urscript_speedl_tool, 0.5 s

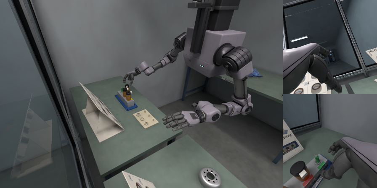R -131 638 1187, -33 85 -41, -78 0 63, 62, tips 15 8 124, 24 85 126, 5 86 126, -11 40 65, -27 38 59. L 142 506 511, -82 57 -6, 50 75 43, 96, tips 15 12 123, 26 -105 124, 5 -106 125, -16 -106 122, -40 -102 103. Base. Camera 786, 0 54 84, 100 0 0

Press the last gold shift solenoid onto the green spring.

speedl(in_tool([-0.178, 0.105, -0.029, -0.08, -0.57, 0.20]), a=5) # right
rq_move(89) # right
set_thumb([0.000, 0.000, 0.000]) # right
set_index([0.000, 0.000, 0.000]) # right
set_middle([0.000, 0.000, 0.000]) # right
set_ring([0.000, 0.000, 0.000]) # right
set_little([0.000, 0.000, 0.000]) # right
speedl(in_tool([0.000, 0.000, 0.000, 0.00, 0.00, 0.00]), a=5) # left
rq_move(0) # left
set_thumb([0.000, 0.000, 0.000]) # left
set_index([0.000, 0.000, 0.000]) # left
set_middle([0.000, 0.000, 0.000]) # left
set_ring([0.000, 0.000, 0.000]) # left
set_little([0.000, 0.000, 0.000]) # left
set_base([0.000, 0.000, 0.000])
